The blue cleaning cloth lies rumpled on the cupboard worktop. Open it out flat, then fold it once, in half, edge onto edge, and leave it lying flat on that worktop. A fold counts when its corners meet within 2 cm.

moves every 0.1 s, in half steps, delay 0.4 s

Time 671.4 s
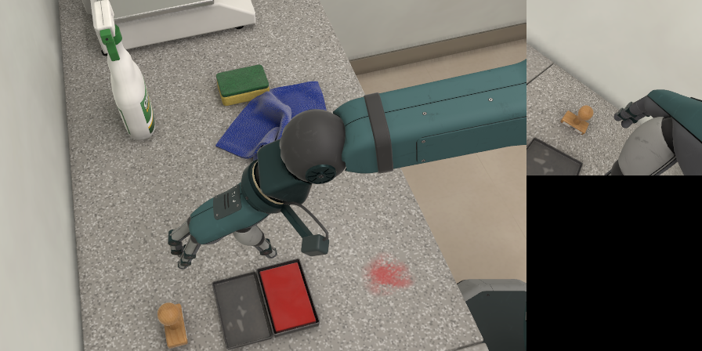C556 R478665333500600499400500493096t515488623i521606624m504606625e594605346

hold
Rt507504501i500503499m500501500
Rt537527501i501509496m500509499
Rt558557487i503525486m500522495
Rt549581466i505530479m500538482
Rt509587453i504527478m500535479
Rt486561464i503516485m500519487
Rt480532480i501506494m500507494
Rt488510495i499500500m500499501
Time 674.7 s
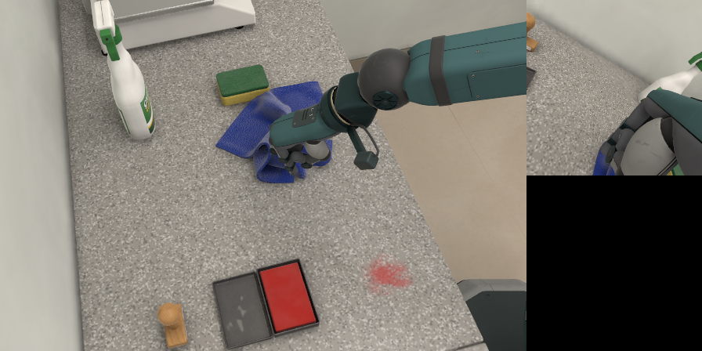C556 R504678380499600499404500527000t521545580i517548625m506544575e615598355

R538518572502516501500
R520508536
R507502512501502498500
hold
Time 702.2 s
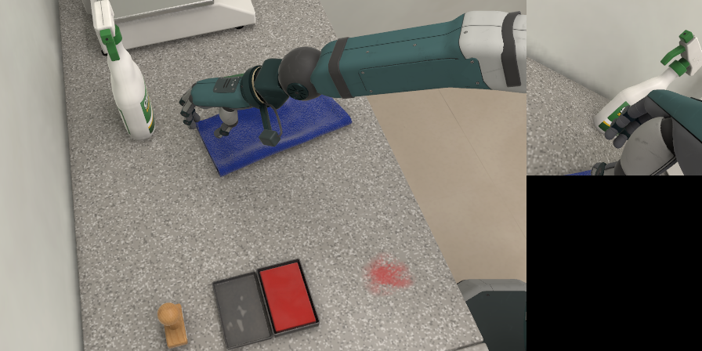C556 R463686405468594511411466531028t515523624i521566625m504567625e583614367

R482520523501502503500
R481512522i500501500m500501500
R481506522500502500500
R483506516
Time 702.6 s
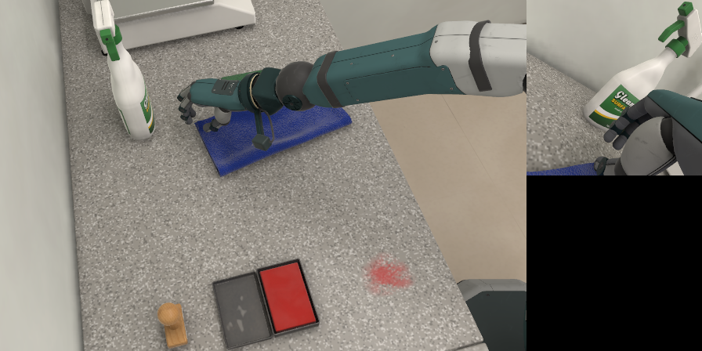C556 R459694413462592514415460534022t516529624i521565625m504565625e578620371

R490510511
R496508505
Rt500499500
hold
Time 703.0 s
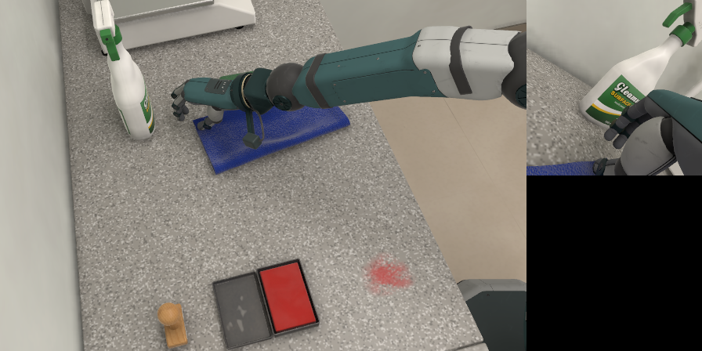C556 R455696418462591515415459535025t515527624i521567625m504567625e574624373

hold
R503470499t500498501
R509438495499500497500t500490501i500506500m500506500
R534426490497500492500t500484500i500512500m500512500
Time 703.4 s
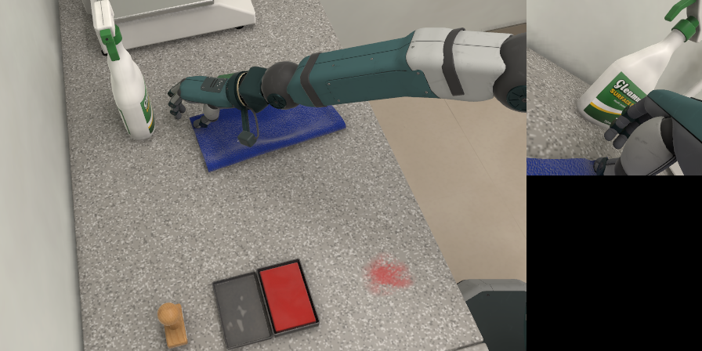C556 R454697419462591515415459535024t515528624i521567625m504567625e574625374

R559438484493500483500t500489500m500511500
R577452479490502475500
R587460478489502472500
R592464476487502472500
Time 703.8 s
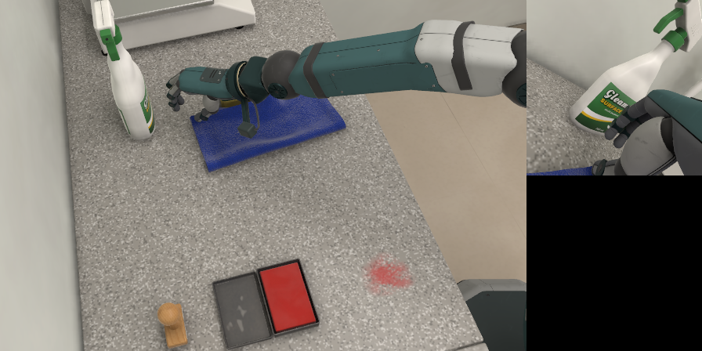C556 R457688418465592514415462535038t515520625i521573625m504573625e578620372

R594464477488502470500
R591466478486502469500
R584468478487502472500
R555480487492502480500
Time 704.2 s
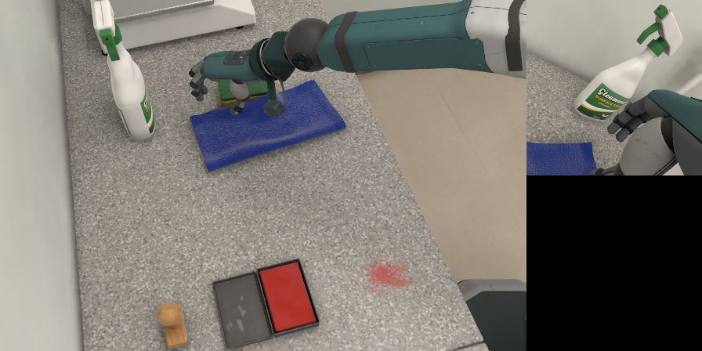C556 R474679413481598508410480538050t515514625i521579625m504579625e590610368

R524492496
hold
R500500500
R495502502499500502500t500508500i500494500m500494500
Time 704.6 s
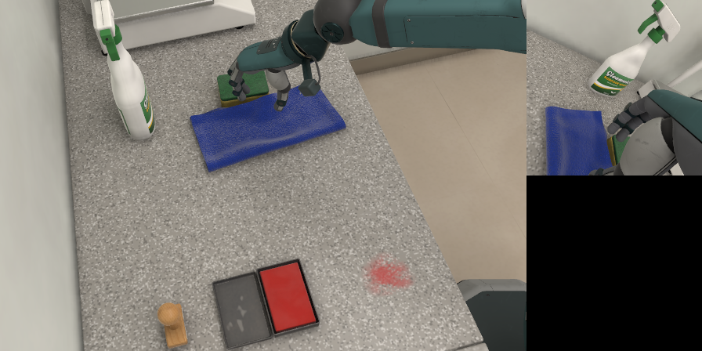C556 R491673408499600501409499541050t515514625i521579625m504579625e599604365

R466514510505500509500t500513500i500488500m500488500
R437526520507498517500t500503499i500498500m500498500
R421534526509498522500t500506499i500498500m500499500
R418534527510500525500t500504500i500496500m500496500
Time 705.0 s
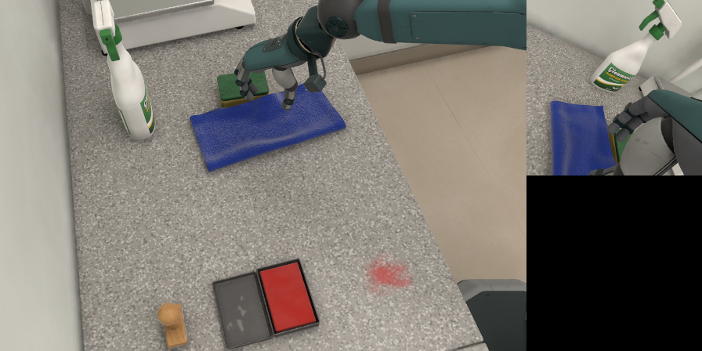C556 R491673408500600500409500541050t515514625i521579625m504579625e599604365

R421534526510498525500t500503500i500496500m500497500
R421534526512498526500t501507499i500494499m500496499
R418534527512498526500t500501500i500499500m500499500
R419536525510500525500t500505499i500497499m500498499
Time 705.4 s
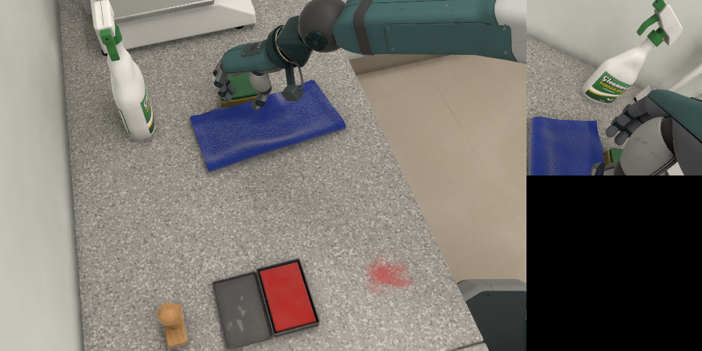C556 R476679414486599506409485540032t515525624i521571625m504572625e590610368

R431540522507500521500t500499500i500501500m500500501
R447542518507500517500t500504499i500497500m500498500
R468540511t500499500i500501500m500501500
R488538503502500505500t500504500i500498500m500499500
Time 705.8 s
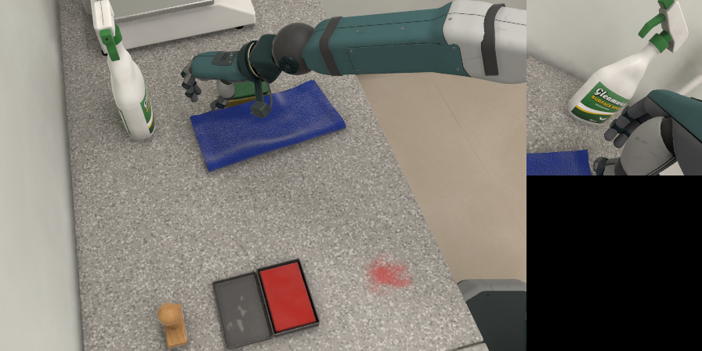C556 R459686419470595513413467537024t516529624i521567625m504568625e579619372

R498530499t499496501i500501500
R500524500i500501501
R500516500
hold
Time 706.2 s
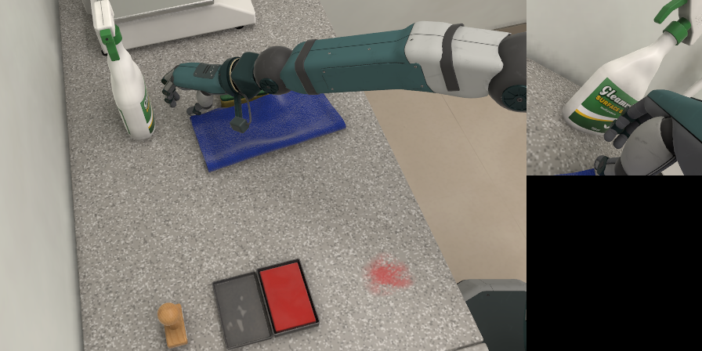C556 R451694422463592516416460536021t516530623i521566625m504568625e573626375

hold
hold
R502466501
R507434499499500497500t500491501i500506500m500506500
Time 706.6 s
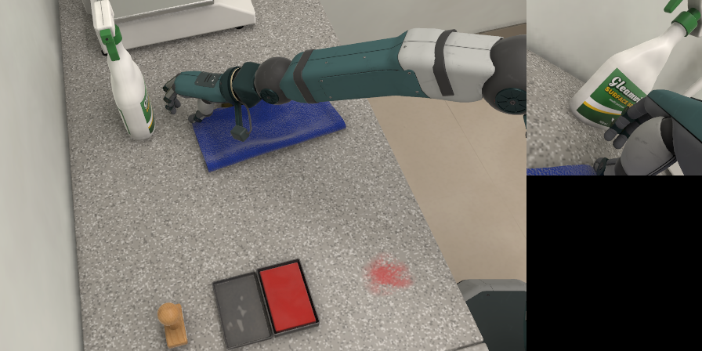C556 R451697422462591516416459536024t515528624i521567626m504567625e572627375

R533422492496500489500t500484500i500512500m500512500
R560436482494500481500t500488500m500511500
R580448477489502477500t500494500
R588458474488502474500
R591462473487502472500
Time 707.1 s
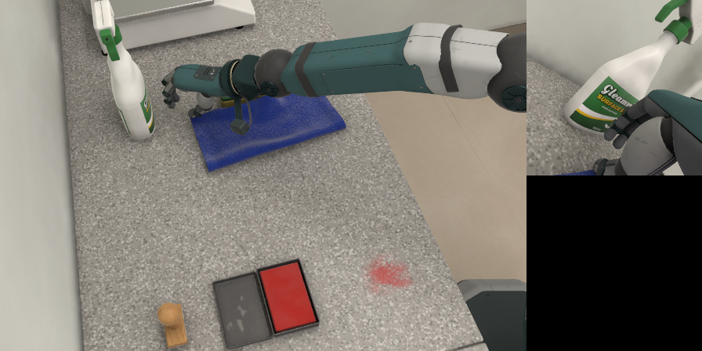C556 R452691422463592515416460536028t515525624i521568626m504568625e574625374

R591464473488502470500
R591464473488502470500
R586466475487502472500
R555476482492502480500
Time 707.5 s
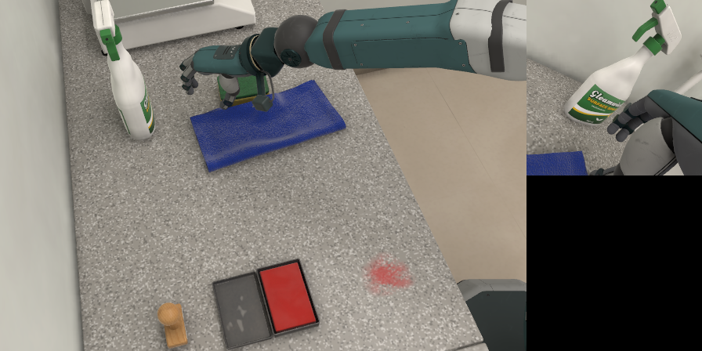C556 R469679417479597509411477539050t515514625i521579626m504579625e588612369

hold
R502500501499500497500
hold
hold
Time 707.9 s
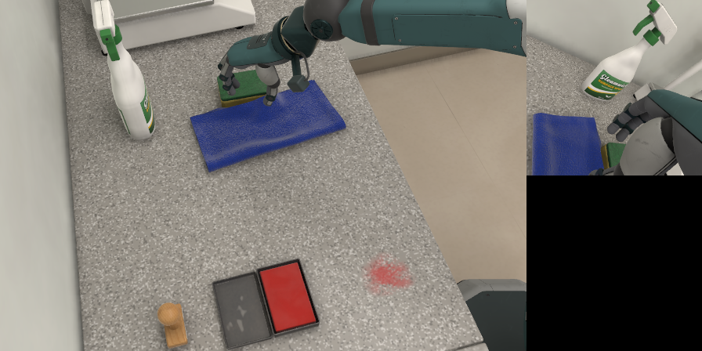C556 R488672411498600501409498541050t515514625i521579626m504579625e597606366

hold
hold
hold
hold
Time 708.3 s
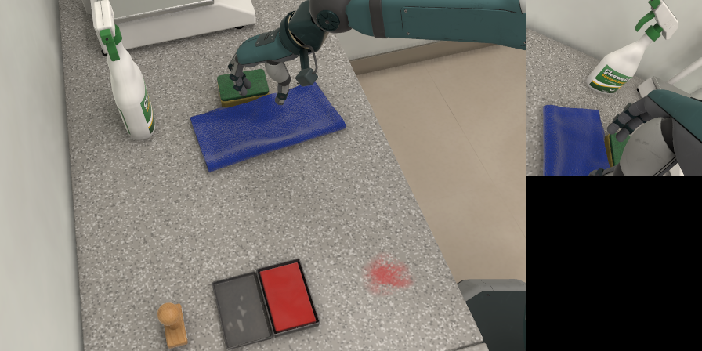C556 R489672411500600500409500541050t515514625i521579626m504579625e597606366

hold
hold
hold
hold
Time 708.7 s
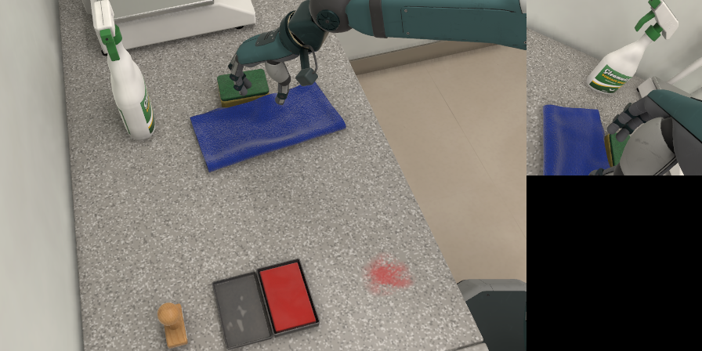C556 R489672411500600500409500541050t515514625i521579626m504579625e597606366

hold
hold
hold
hold
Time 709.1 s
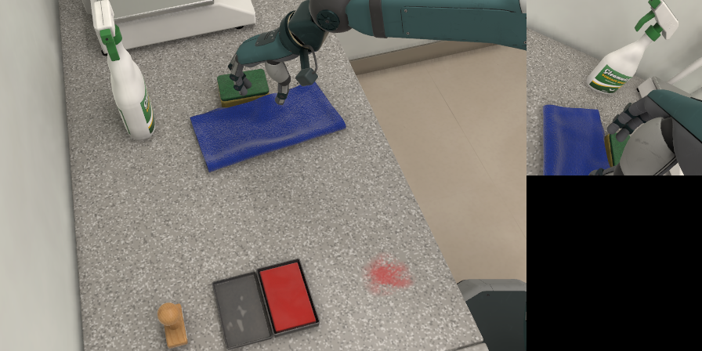C556 R489672411500600500409500541050t515514625i521579626m504579625e597606366

done
